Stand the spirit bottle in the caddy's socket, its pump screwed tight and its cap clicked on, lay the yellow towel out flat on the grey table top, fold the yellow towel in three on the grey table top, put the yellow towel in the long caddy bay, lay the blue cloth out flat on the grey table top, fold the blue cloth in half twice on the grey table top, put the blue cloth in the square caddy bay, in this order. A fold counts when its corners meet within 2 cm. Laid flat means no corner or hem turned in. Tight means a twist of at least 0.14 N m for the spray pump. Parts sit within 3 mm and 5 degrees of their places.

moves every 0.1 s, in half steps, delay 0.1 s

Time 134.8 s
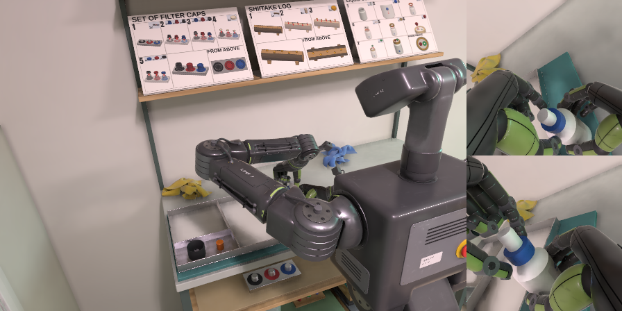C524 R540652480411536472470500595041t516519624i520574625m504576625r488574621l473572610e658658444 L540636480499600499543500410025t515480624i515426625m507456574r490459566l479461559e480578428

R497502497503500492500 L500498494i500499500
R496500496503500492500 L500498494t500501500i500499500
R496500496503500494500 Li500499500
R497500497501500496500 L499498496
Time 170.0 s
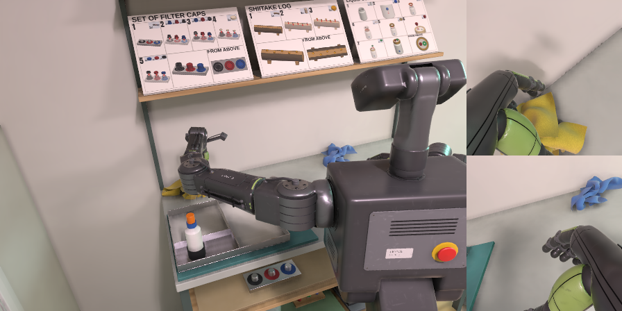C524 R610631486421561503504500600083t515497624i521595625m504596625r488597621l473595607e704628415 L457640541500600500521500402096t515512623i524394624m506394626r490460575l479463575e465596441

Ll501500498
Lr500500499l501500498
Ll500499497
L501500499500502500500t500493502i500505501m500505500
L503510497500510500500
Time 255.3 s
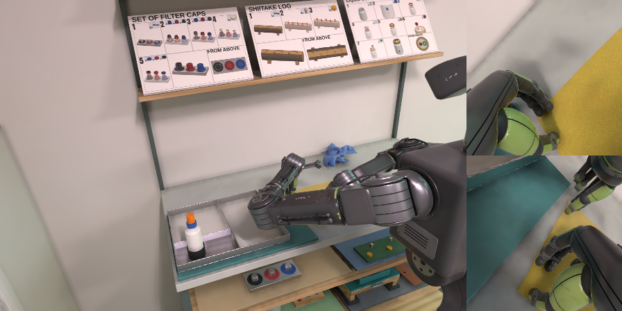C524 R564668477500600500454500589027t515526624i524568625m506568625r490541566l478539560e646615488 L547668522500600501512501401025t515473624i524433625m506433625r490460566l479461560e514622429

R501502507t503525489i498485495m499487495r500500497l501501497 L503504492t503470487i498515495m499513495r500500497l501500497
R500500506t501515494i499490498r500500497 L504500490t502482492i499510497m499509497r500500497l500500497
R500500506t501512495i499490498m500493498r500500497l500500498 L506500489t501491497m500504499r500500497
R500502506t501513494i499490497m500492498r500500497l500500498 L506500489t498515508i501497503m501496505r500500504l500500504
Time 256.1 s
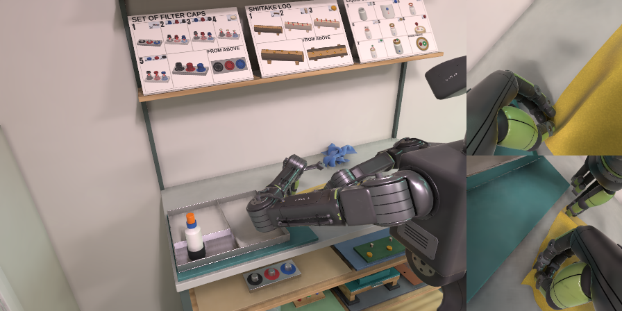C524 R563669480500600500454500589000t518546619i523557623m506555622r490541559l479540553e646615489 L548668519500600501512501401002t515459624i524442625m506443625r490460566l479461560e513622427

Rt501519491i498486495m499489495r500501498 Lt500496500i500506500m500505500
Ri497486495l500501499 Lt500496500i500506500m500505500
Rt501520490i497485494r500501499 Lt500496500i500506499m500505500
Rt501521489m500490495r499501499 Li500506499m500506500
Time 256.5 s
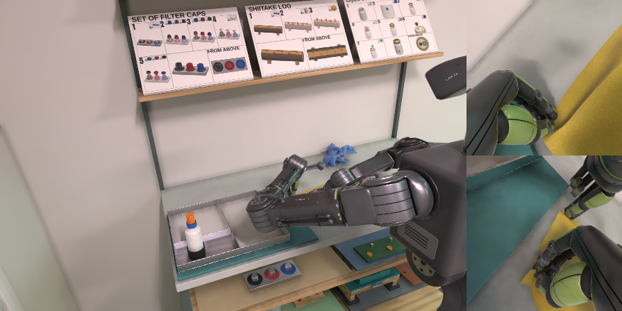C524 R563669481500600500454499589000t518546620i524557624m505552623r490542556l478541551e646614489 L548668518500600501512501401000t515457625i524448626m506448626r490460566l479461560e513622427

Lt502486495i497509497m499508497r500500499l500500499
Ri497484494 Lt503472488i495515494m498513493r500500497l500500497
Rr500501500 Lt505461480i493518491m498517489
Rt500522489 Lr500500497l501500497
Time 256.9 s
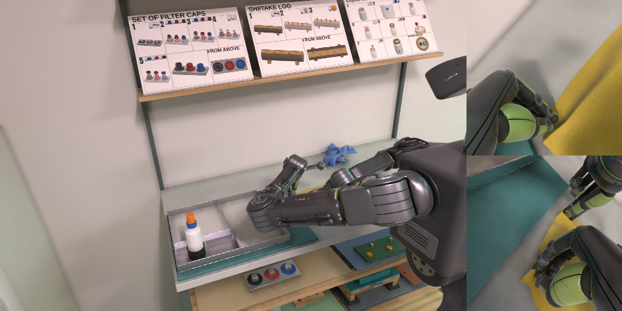C524 R563669481499600501454499589000t519546620i525556625m505551623r489543556l478542551e646614489 L548668518500600500512500401000t514455625i525452625m506452625r490460565l479461559e513622427

Ri495485494m500490495 Li492514493m497516490r500500497l501499497
R503506497 Lr500500497
Rt500522488i495484493 Li493515492r500500497l500500498
Lr500500497l500500498
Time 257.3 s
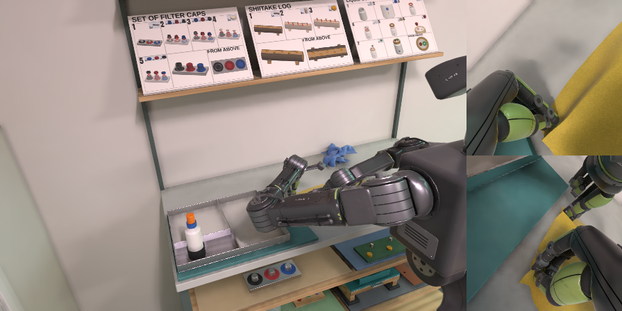C524 R563668481499600500454499589000t519547621i525556625m507551623r490543556l478542551e646614489 L548669518500600500512500401000t514451624i525454624m506453625r490460561l479460555e513622427

Rt500523488m498489494 L501496499l500500498
L501490499r500499498l500499498
L500484497t505467482i494513493
L501478496t503479489i496508496m499509494r500500501l500500501
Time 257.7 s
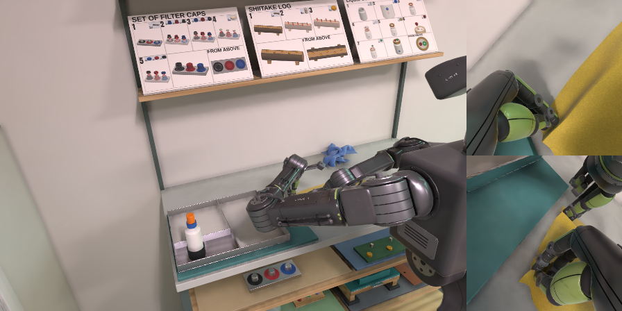C524 R563668481499600501454499589000t518547621i524556625m503549622r490543556l478542551e646614489 L548668518500600500512500401000t515451624i524455624m506453625r491460558l479460552e513622427

L504476496t501496497i499500499m500500498r499500504l501502503
L504478496t501518501i500483501m501485501r499500508l500500505
Ri496483493 L501482496t501526501i501479501m501481501l500501504
L501488496m501484501r500500504
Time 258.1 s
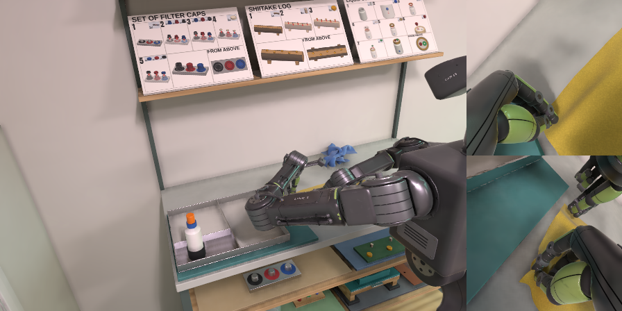C524 R563668481499600501454499589000t518547621i524556625m502549622r490543556l478542551e646614489 L548664517500600500512500401000t514450622i524451624m505450624r490460562l479461555e512621427

Lt500518501i499487501m500487501r500500502l500500502
L501496499500498500500l500500502
Li499496500
hold
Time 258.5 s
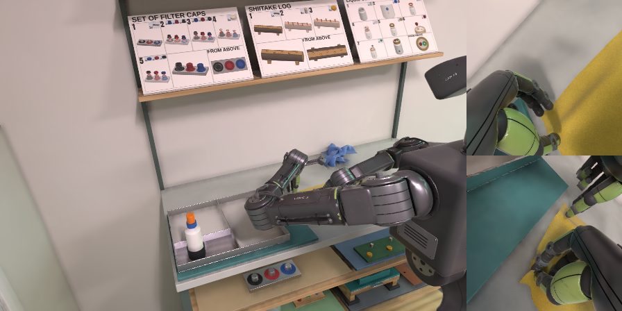C524 R563668481499600501454499589000t518547621i526555625m502549622r490543556l478542551e646614489 L548663517500600500513500401032t515477624i524430626m506430625r490460566l479461559e512620427

L503500500
L501506499501500501500
L500512497503502503500
L500514497504502501500
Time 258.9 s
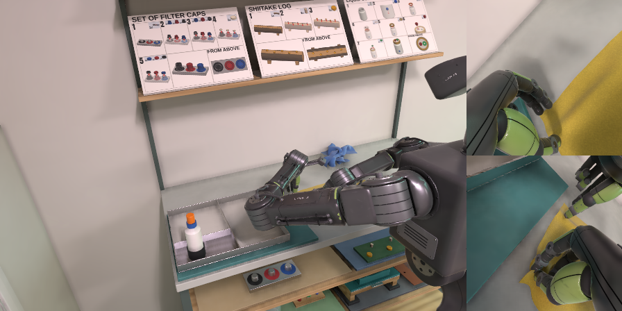C524 R563668481499600501454499589000t518547621i526555625m502548622r490543556l478542551e646614489 L548664517500600501513501401035t515478624i524428625m506429626r490460566l479461559e512621427

L501514499
L500512500503500500500
L500512500503500500500
L501508499
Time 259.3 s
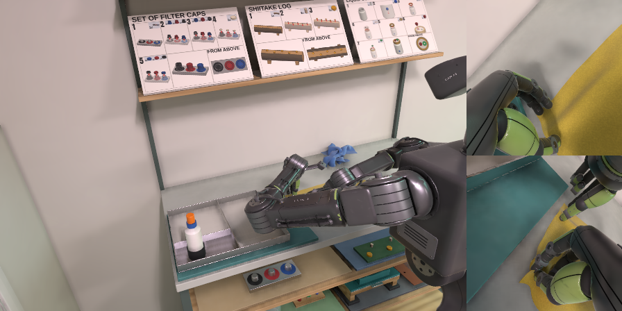C524 R563668481499600501454499589000t518547621i526555625m502548622r490543556l478542551e646614489 L548667517499600503512503401035t515478624i524428625m506429626r490460566l479461559e512622425

hold
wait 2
L501498499
L501502499
L501506499
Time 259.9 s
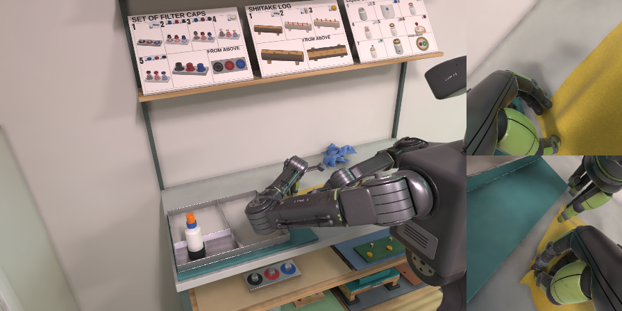C524 R563668481499600501454499589000t518547621i526555625m502548622r490543556l478542551e646614489 L548668517499600503512503401035t515478624i524428625m506429626r490460566l479461559e512623425

L503506500
L501508499
L501508499t500499500i500501500m500502500
Lt501494500i500502500m500503499
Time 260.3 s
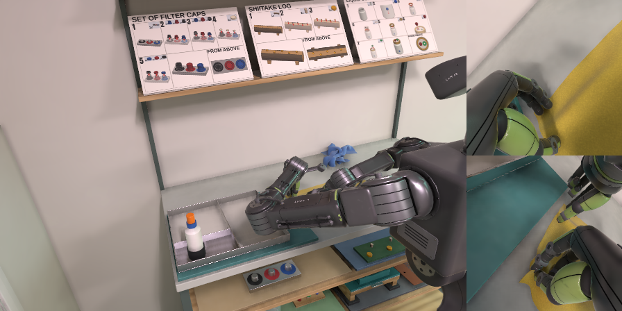C524 R563668481499600501454499589000t518548621i526555625m502548622r490543556l478542551e646614489 L548668517499600503512503401035t514479624i524428625m506429626r490460566l479461559e512623425

L501508496t502484497i499507499m500508498r500500497l500500498
Lt503473492i499512497m500512495l501500497
L501506496t504467488i498516495m500515494r500500497
L501504496t503476490i499514496m500512495r500500497l501499497
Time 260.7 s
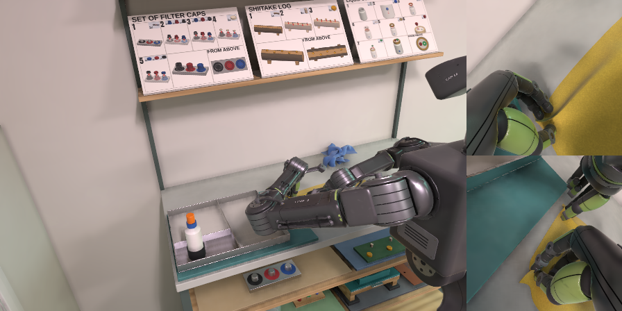C524 R563668481499600501454499589000t518548621i526555625m502548622r490543556l478542551e646614489 L548669517499600503512503401006t516459620i523438623m506440622r490460564l479461557e512623425

L503504494t502487495m500508498r500500497
L502504493t502485493i499511497m499509497r500500497l500500498
L504506493i499512496m499510497r500499497l500500498
L504508493t502483492i498514496m499511496l500500498
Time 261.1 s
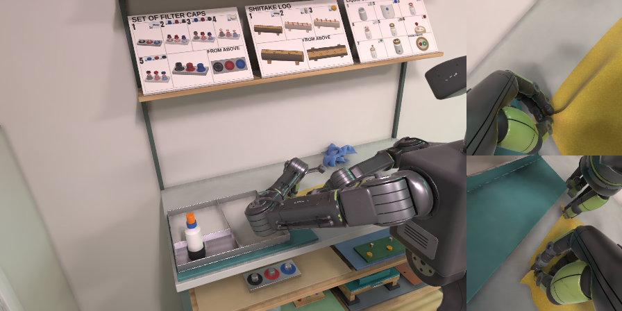C524 R563668481499600501454499589000t518548621i526555625m502548622r490543556l478542551e646614489 L548669516499600504512504401000t517454619i523440624m506443622r490460560l479460554e512623424

Lr500499497l500499498
L503510492t502481491i498515495m500512495
Lt502480490i498516494r500499498l500499499
L503510492t502479490i498517494m499512494l500499499
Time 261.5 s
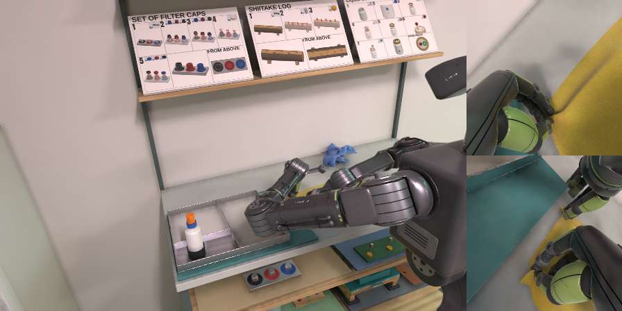C524 R563668481499600501454499589000t518548621i526555625m502548622r490543556l478542551e646614489 L548669516500600505512505401000t517455620i523440624m507445623r490459557l479459552e512624423

L503510492m498513494r500499499
L503510492t502478489i498518494r500499499
hold
Lt502477488i497519493m498514493
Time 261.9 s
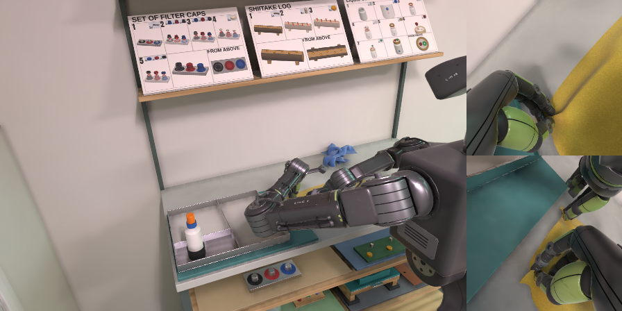C524 R563668481499600501454499589000t518548621i526555625m502548622r490543556l478542551e646614489 L548668515500600505512505401000t518455621i524441625m507445624r490457556l478458551e512624423

L503510494t502476488
hold
Lt502475487i497519492m499514492
Lm499515492
hold
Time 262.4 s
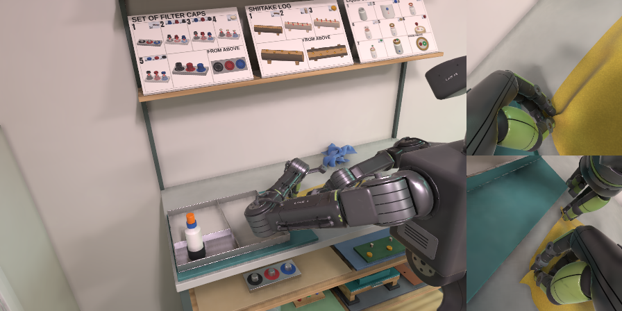C524 R563668481499600501454499589000t518548621i526555625m502548622r490543556l478542551e646614489 L548668515500600505512505401000t518456621i525441626m506446624r490457556l478458551e512624423

Lt501474486i495519492
L501508496499500501500i496512495
hold
Li496511495m497511494
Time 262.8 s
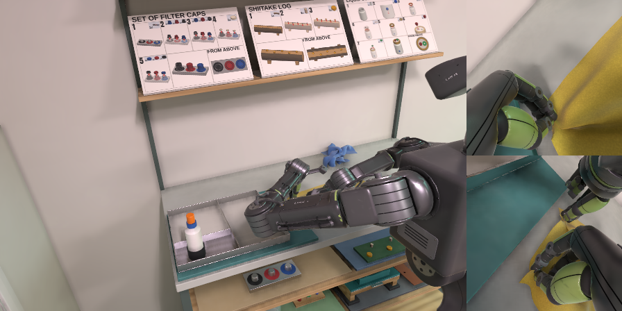C524 R563668481499600501454499589000t518548621i526555625m502548622r490543556l478542551e646614489 L549669515499600504512505401000t518452621i524449623m508450623r490457556l478458551e512624423

Lt502477487i496512495
R503504497 L500504497m498511494
R504494499497500500500 L500492497494500503500
R507482502497500503500 L506480500491500506500t504480489i498512494
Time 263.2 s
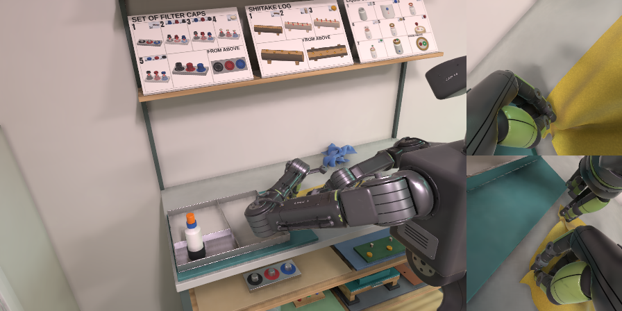C524 R563668481499600500454499589000t518548621i526555625m502548622r490543556l478542551e646614489 L549669515499600504512504401000t516449619i522449624m505456620r490457556l478458551e512624423

R513468504496500507500 L513464504491500508500
R501504496501500499500 L501504496504500499500t504482490m500503499
L496520493i496509496
hold
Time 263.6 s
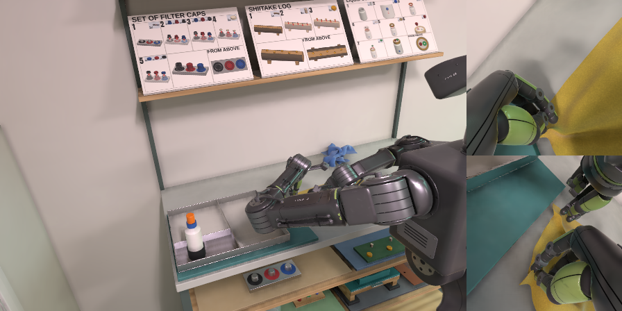C524 R564668481499600499454500589000t518548621i526556626m502548622r490543556l478542551e648613490 L549668515498600502512502401000t516442617i524453622m505458619r490457556l478458551e512623425

L500496500500500500500t503487492
Li497509495
Li497510495
hold
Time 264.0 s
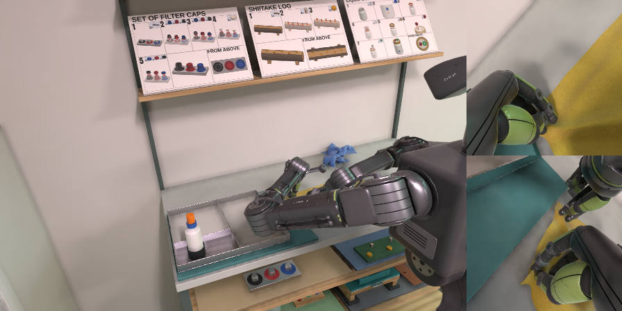C524 R563668481499600500454500589000t518548621i526556626m502548622r490543556l478542551e646614489 L548668515498600502512503401000t515442617i524453622m505459619r490457556l478458551e512623424

Li496508496
L501496499t503489493i496506497
L503490497500496500500t502498498i498502499m500499500r500501502l500501501
L503486497500492500500t501515505i501493502m501489504r500502506l501502505
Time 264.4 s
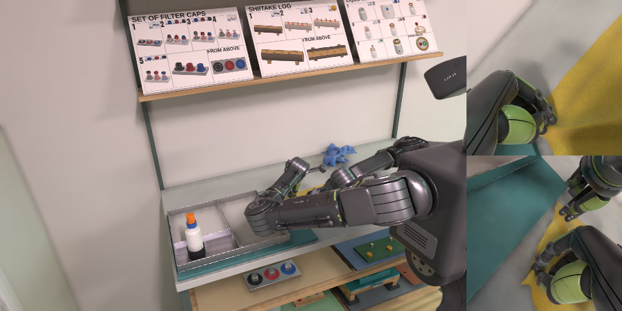C524 R563668481499600500454500589000t518548621i526556626m502548622r490543556l478542551e646614489 L548668515498600502512502401000t515441616i523454622m505459619r490457556l478458551e512623424

L501484499500490497500t500530508i502485503m501481506r500501506l501503506
L501484499499490499500t500526508i502487503m500481507r500501504l501501506
L500486497500494500500t499537508i502478503m501472508r500500502l500500504
Lt499528509i502485504m501483508r500500502
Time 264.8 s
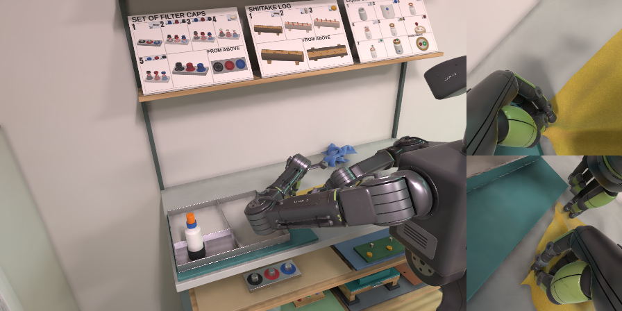C524 R563668481499600500454500589000t518548621i526556626m502548622r490543556l478542551e646614489 L548665514499600502519502402000t516443615i523451622m505457616r490459562l479461558e512623424

L499496496t500536509i502475504m501472509r500500502
L501500496t500537510i502475505m501467510r500500502l500500501
L503510497
L504518496t498531505i499483501m501477505r500501501
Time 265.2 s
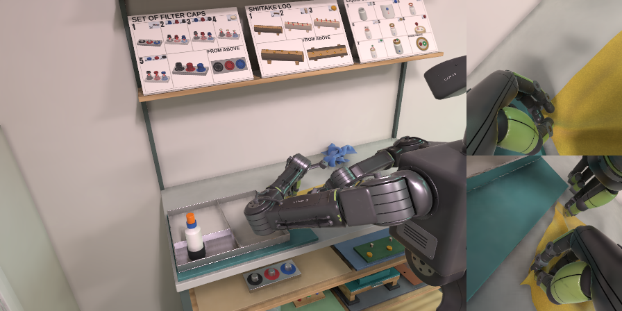C524 R563668481499600500454500589000t518548621i526556626m502548622r490543556l478542551e646614489 L548665514499600502519502402022t516468623i525430625m506433623r490459565l479461560e512623424

L503512497r500501501
hold
L503498500t500502500
hold
